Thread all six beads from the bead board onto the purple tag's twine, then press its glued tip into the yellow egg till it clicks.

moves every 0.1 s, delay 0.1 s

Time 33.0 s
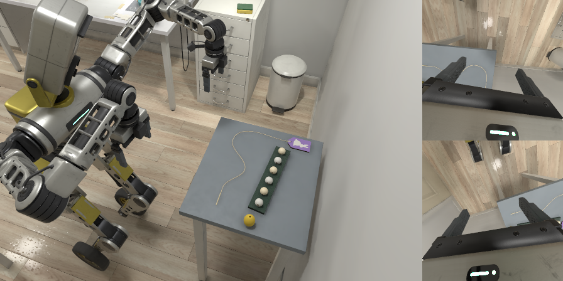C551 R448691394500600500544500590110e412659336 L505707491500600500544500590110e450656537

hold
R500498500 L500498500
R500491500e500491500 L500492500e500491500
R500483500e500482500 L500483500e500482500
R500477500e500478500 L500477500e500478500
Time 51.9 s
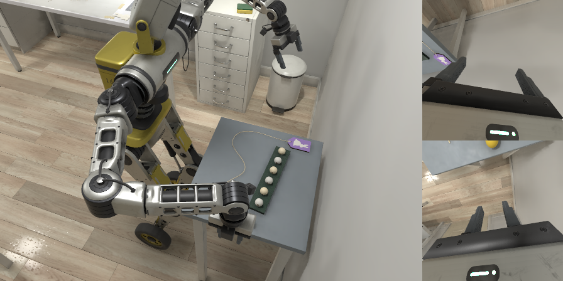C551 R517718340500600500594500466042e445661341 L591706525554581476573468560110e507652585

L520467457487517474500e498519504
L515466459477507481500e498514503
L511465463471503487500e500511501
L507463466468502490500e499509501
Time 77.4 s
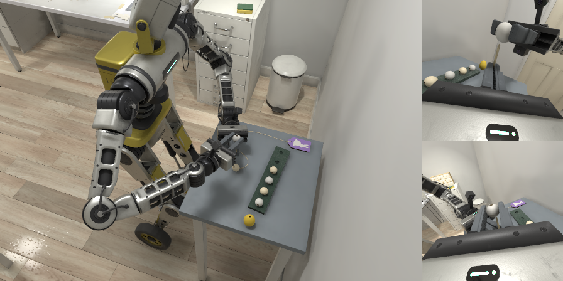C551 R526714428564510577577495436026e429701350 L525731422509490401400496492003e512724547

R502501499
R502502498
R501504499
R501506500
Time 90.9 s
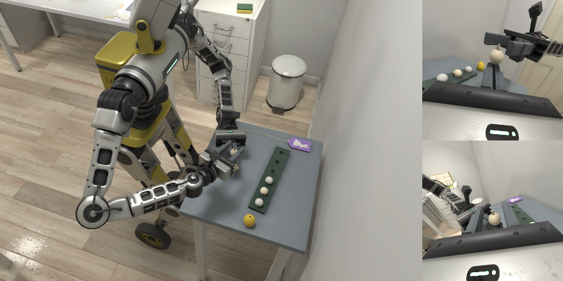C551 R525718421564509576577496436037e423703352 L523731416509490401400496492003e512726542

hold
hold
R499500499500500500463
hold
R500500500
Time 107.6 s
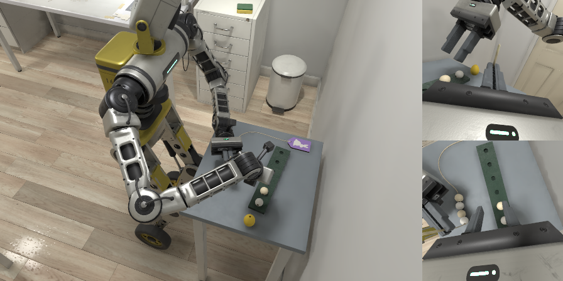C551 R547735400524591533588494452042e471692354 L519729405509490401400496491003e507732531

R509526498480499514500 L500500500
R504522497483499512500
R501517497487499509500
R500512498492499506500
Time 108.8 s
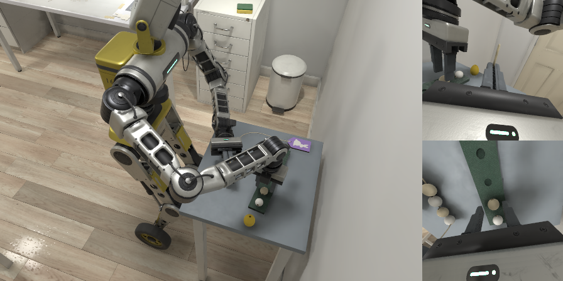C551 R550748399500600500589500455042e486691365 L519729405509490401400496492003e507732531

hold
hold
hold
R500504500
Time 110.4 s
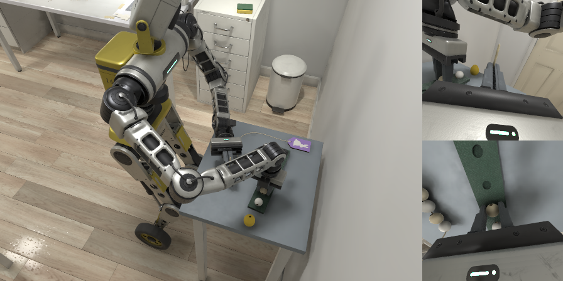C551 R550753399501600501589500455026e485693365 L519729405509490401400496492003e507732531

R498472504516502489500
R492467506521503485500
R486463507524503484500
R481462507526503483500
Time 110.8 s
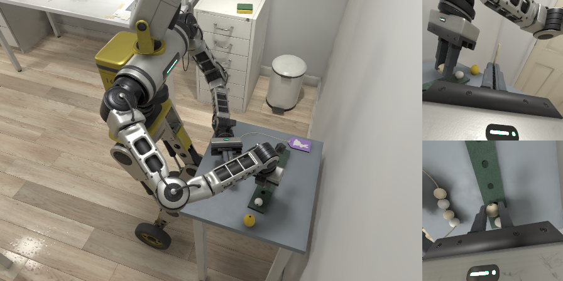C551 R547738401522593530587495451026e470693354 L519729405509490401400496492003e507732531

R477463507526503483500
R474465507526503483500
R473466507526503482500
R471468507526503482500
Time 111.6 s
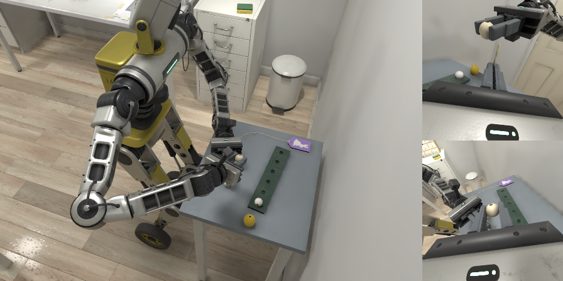C551 R523711408560530575579494439026e422687345 L519729405509490401400496492003e507732531

R488499510515502490500
R495504507510501493500
R500504504506501496500 L500500499
hold
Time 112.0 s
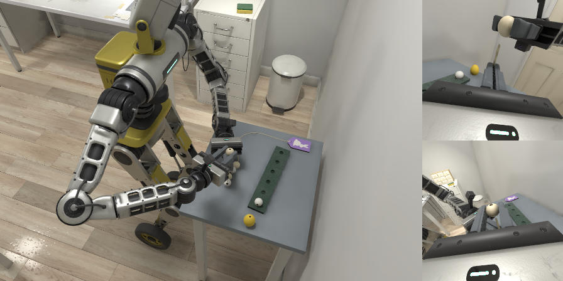C551 R520711411564510576577496436026e417693349 L519729405509490401400496492003e507732531

L500500500
R500501500500500500500
hold
hold
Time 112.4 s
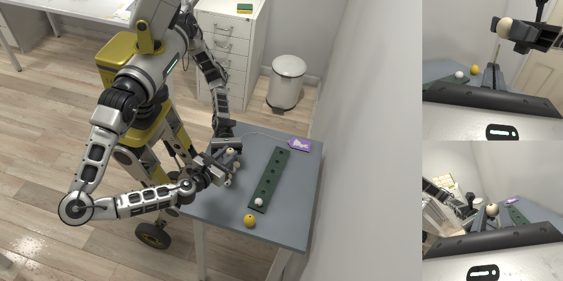C551 R520711411564510576577496436026e417694349 L519729405509490401400496491003e507732531

hold
hold
hold
hold
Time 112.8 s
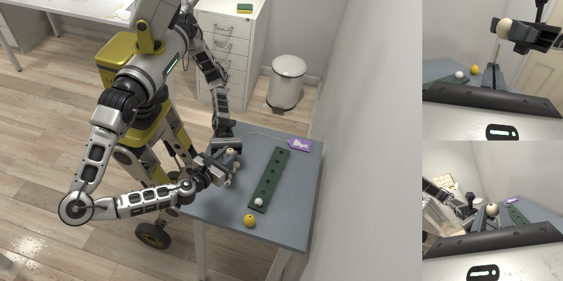C551 R520711411564510576577496436026e417694349 L519729405509490401400496492003e507732531

R500501499
R501502498
R501503498
R501504498
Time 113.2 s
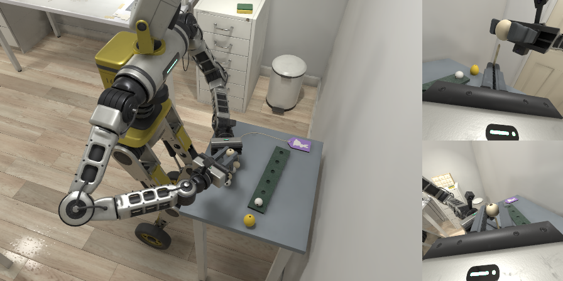C551 R520712411564510576577496436026e417695349 L519729405509490401400496491003e507732531

R501504498
R501505499
R501505499
R501505499
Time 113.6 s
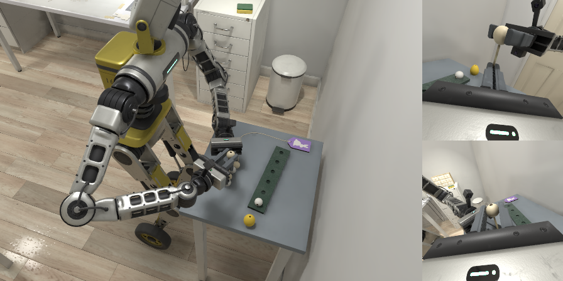C551 R521714410564509576577496436026e417696350 L519729405509491401400496491003e507732531

R500506499
R500506499
R500506499
R500507499
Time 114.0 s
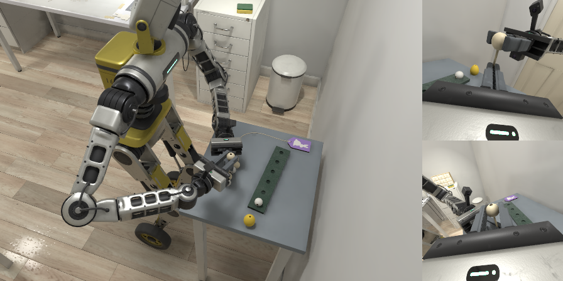C551 R521716410564509576577496436026e417698351 L519729405509491401400496491003e507732531

R499506499
hold
hold
R500500500500500500514
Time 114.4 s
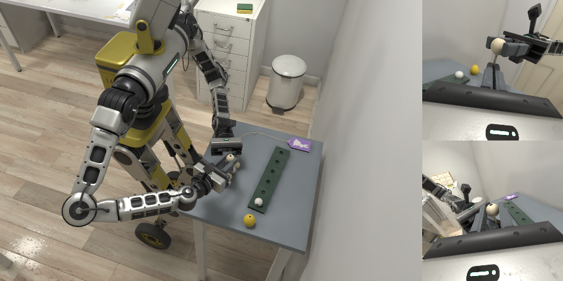C551 R521718410564510576577496436027e417699351 L519729405509491401400496492003e507732531

R500500500500500500511
R500500500
hold
R500498501500500500463
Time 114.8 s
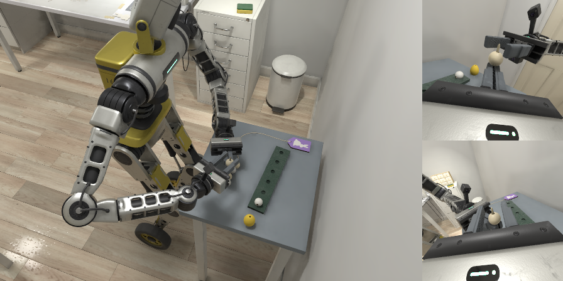C551 R521718410564510576577496436022e417699351 L519729405509490401400496492003e507732531

hold
R500499500
hold
hold
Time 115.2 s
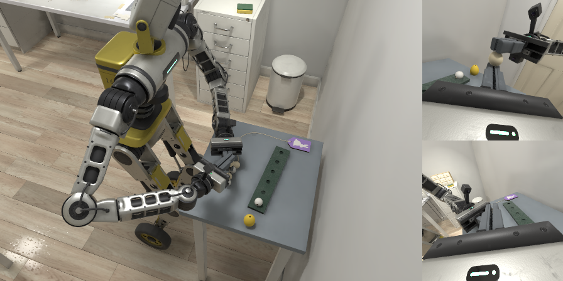C551 R521718410564510576577496436003e417698351 L519729405509490401400496492003e507732531

hold
L500501500500500500537
hold
hold
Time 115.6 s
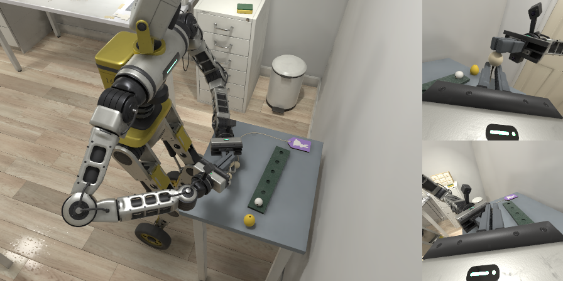C551 R521717410564510576577496436003e417698351 L519729405509491401400496492040e507732531

L500499500
hold
hold
hold
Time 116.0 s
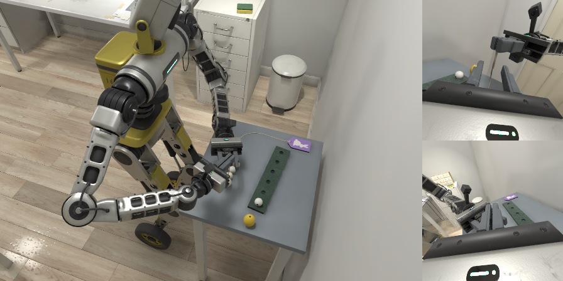C551 R521717410564510576577496436003e417698351 L519729405509491401400496492040e507732531

hold
hold
L500500500500500500460
hold
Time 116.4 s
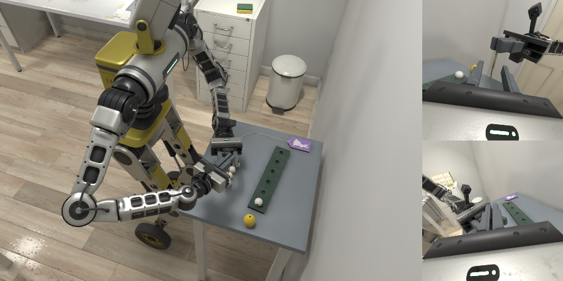C551 R521717410564510576577496436003e417698351 L519729405509490401400496492035e507732531

hold
hold
hold
hold
R500500500500500500517
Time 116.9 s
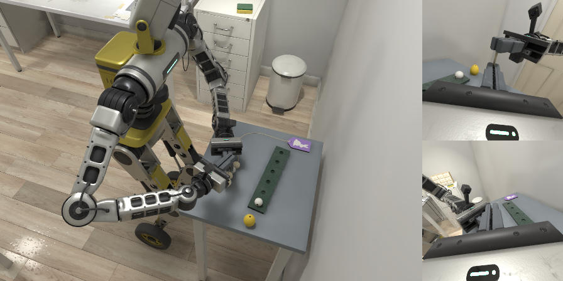C551 R521717410564510576577496436003e417698351 L519729405509490401400496491003e507732531

hold
hold
hold
R499499500500500500522
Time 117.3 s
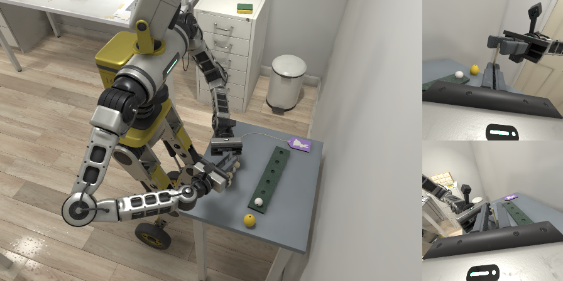C551 R521717410564510576577496436020e417698351 L519729405509490401400496492003e507732531

R498498497
R496497493499500501500
R495496487494499504500
R498496483488498508500
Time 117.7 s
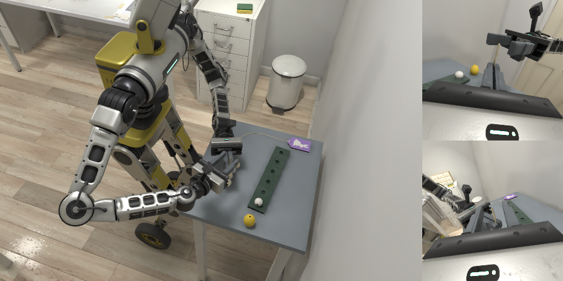C551 R519716407563514576577496437042e416693349 L519729405509490401400496492003e507732531

R508498480483497511500
R517501479481497513500e522491491
R523508480479497515500e531511497 L499500498
R527515483478498516500 L498499495
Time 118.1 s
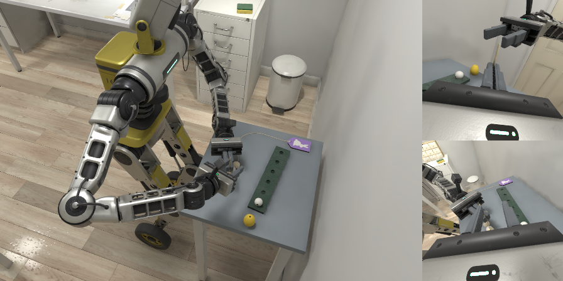C551 R527718397552551569582493443042e425688345 L519729404509490401400496491003e507732531

R528519485477498516500 L497499493
R527521487476498516500 L497499493
R524522489476498516500 L497499492
R521524490476498516500 L497499492
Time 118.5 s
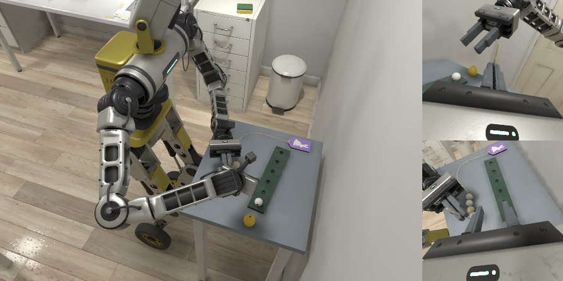C551 R537726393536579550585494448042e448693346 L517729401509491401400496492003e505733528

R519527491476497516500 L498499494
R517529492477497515500 L499499496
R511529494479497514500
R506528496481498513500
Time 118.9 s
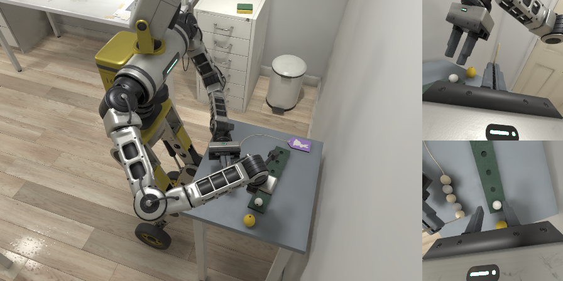C551 R544739389513597520588498453042e469693354 L517728399509491401400496491003e504734526

R502523497484498510500e526496513
R500517498488498508500
R500511498492499505500
R500507499496500502500
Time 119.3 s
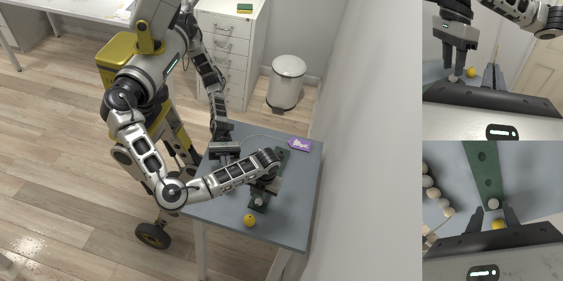C551 R545747388500600501589500455042e478692359 L517728399509491401400496492003e504734526

hold
R499501500
hold
hold
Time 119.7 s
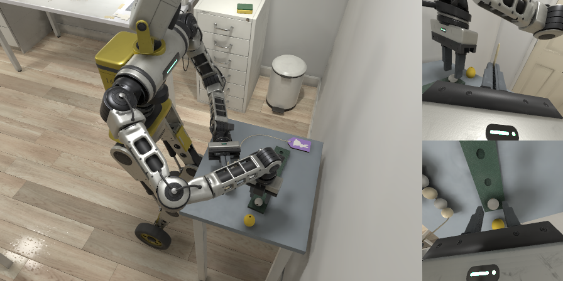C551 R544748388500600500589500455042e478692359 L517728399509490401400496492003e504734526

hold
R500505500
R500510500
R501512500
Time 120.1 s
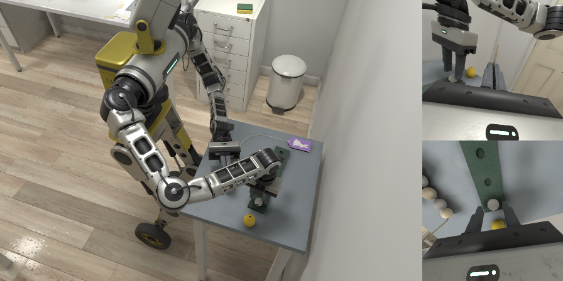C551 R544750388500600500589500455042e478693359 L517728399509491401400496492003e504734526

R501513500
R500512500
R500509500500500500460
R500504500500500500460
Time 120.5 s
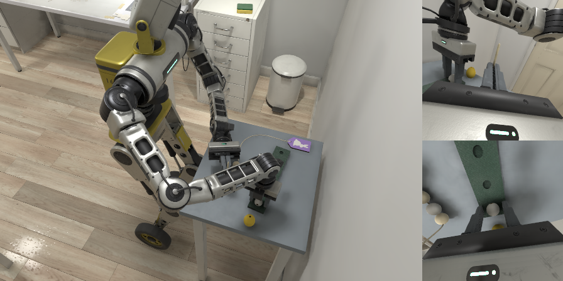C551 R545755388500600500589500455027e478695360 L517728399509491401400496492003e504734526

R500501500500500500460
hold
R500499501
R499495501501500500500
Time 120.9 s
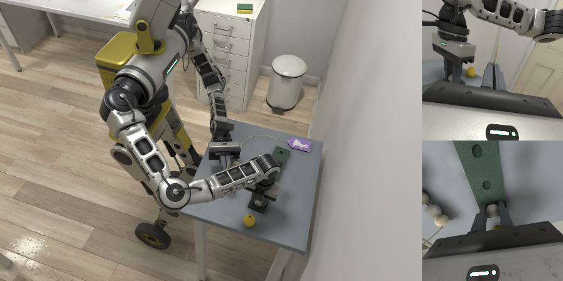C551 R545755388500600500589500455026e478695360 L517728399509491401400496492003e504734526

R499489502503500498500
R500480503509501494500
R499471504516502489500
R495465505521503485500
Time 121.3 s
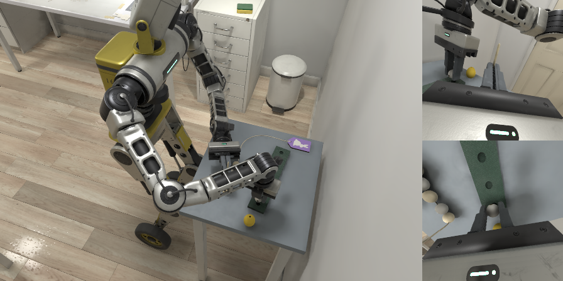C551 R544746389509599513589498454026e472694355 L517728399509490401400496492003e504734526

R490461505524503484500
R483460505525503483500
R478459506526503483500
R475460508526503483500
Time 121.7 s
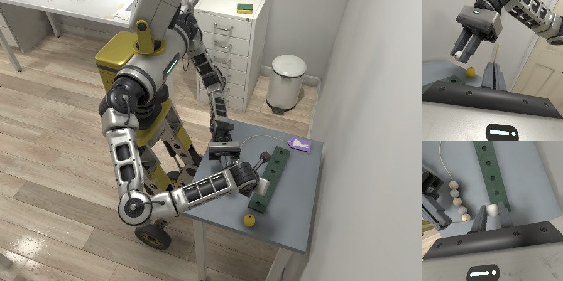C551 R537729391534582546585494448026e450692346 L517728399509490401400496492003e504734526

R472463511526503482500
R470467513525502482500
R470470512525502483500
R474476512522502486500
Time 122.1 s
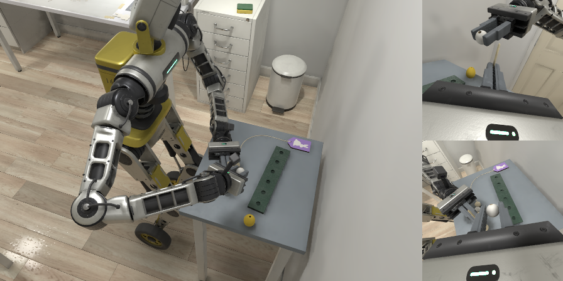C551 R523712397555543571581493441026e424683343 L517728399509490401400496492003e504734526

R478482512519502488500
R484489514517502489500
R494499516515503490500
R501505515512502491500
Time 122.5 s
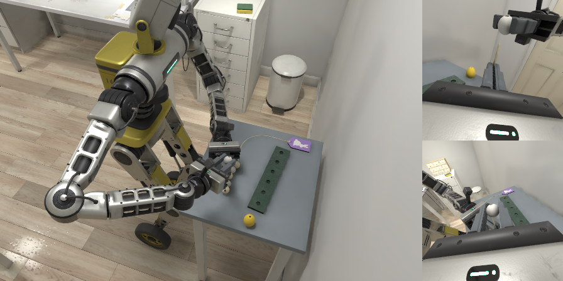C551 R518709403562519576578495437026e416680345 L517728399509491401400496492003e504734526

R503505509507501494500
R502504504504501498500
hold
R500501501500500500500
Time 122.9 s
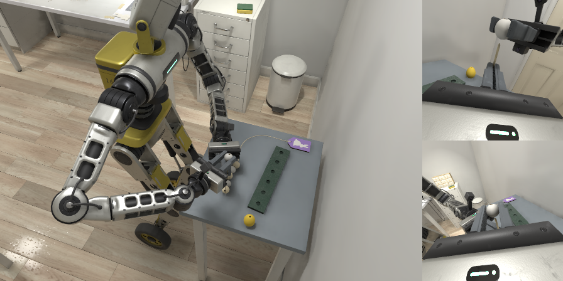C551 R519710405564510576577496436026e415688347 L517728399509491401400496492003e504734526

hold
hold
R500500499501500499500
R501500499504500497500
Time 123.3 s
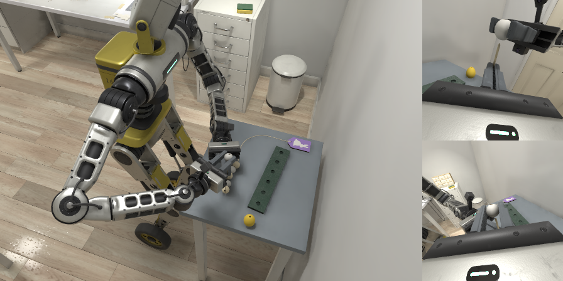C551 R519710405564508576577496436026e415688347 L517728399509490401400496492003e504734526

R501501499507500496500
R500500499508499495500
R500500499508499495500
R500500499508500495500
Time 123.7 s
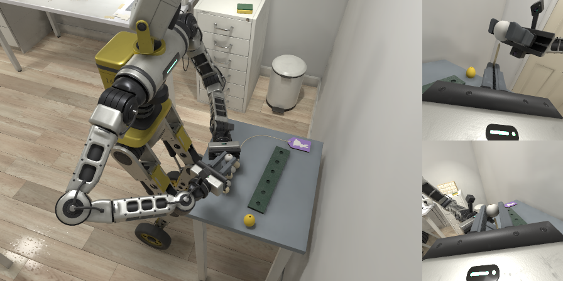C551 R519711405564494577577498436026e415696351 L517728399509491401400496492003e504734526

R500502499507500496500
R500504500
R499505500
R499505499
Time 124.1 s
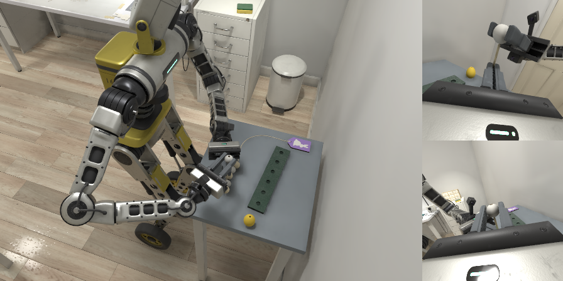C551 R519712405563489577577499436026e414701353 L517728399509491401400496492003e504734526

R499506499
R500506499
R500505499
R500505500
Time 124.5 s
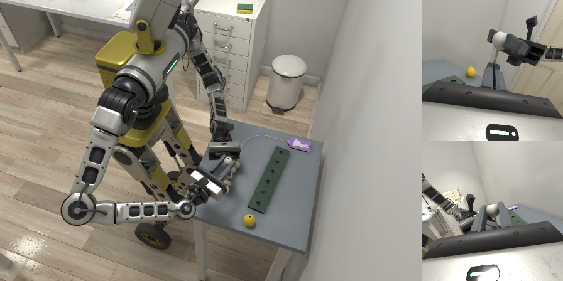C551 R518714404563489577577499436026e414702354 L517728399509491401400496492003e504734526

R500506500
hold
hold
hold
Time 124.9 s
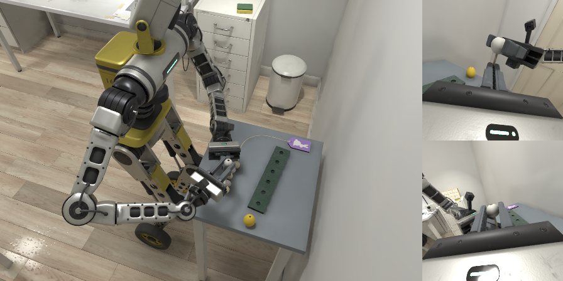C551 R518716404563489577577499436026e414703354 L517728399509490401400496492003e504734526

R500500500500500500514
R500500500500500500511
hold
hold
R500500500498500501500
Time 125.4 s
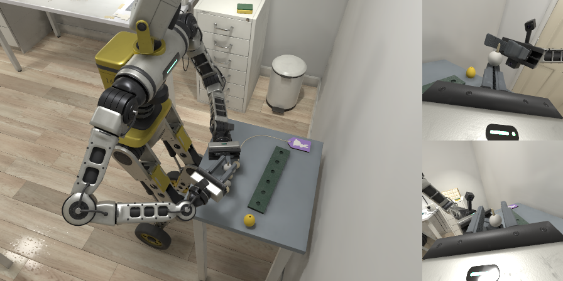C551 R518716404563489577577499436037e414703354 L517728399509491401400496492003e504734526

R501500500493500504500
R501500500489500507500
R500499500488501507500
R499500500490501506500
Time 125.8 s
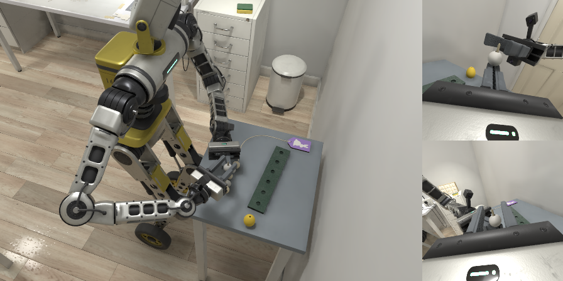C551 R519716404564505577577496436037e415694349 L517728399509490401400496492003e504734526

R499500500
hold
hold
R500500500500500500463
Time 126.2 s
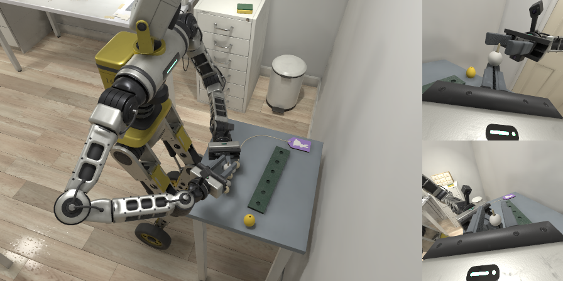C551 R518716404564510576577496436037e415691348 L517728399509491401400496492003e504734526

hold
hold
hold
hold
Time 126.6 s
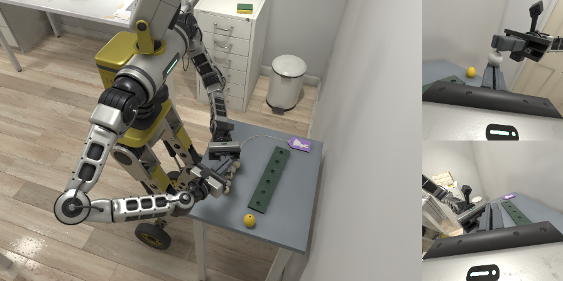C551 R518716404564510576577496436003e415691348 L517728399509491401400496492003e504734526

hold
L500500500500500500537
hold
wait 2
R500500499501500500500
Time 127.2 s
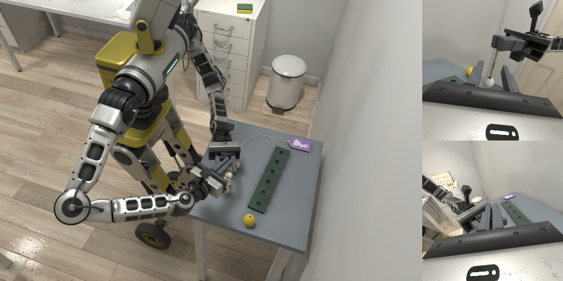C551 R518716404564510576577496436003e415691348 L517728399509491401400496492040e504734526

R501500498505500500500e501503501
R501501496510500501500
R501501494514500501500
R501501493516501501500
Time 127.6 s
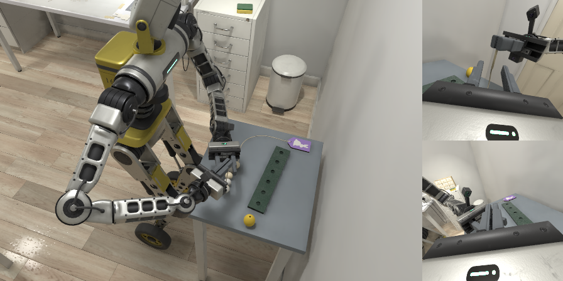C551 R519716403564503577577503436003e415695350 L517728399509490401400496492040e504734526

R501501492517501501500
R501501492517501501500
R501501493517501502500
R501501494514501502500
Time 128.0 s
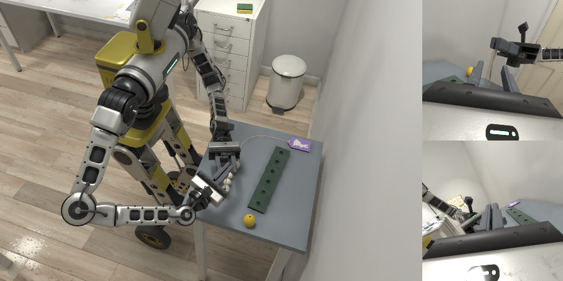C551 R519716399565482573575523439003e415703354 L517728399509491401400496492040e504734526

R500501496509500501500
R500500498505500500500
hold
hold
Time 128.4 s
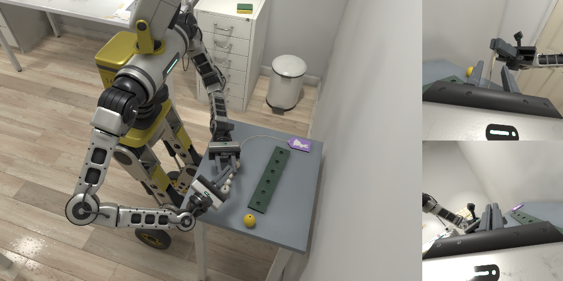C551 R519717398566476571575530441003e415706356 L517728399509491401400496492040e504734526

hold
hold
hold
L500500500500500500460
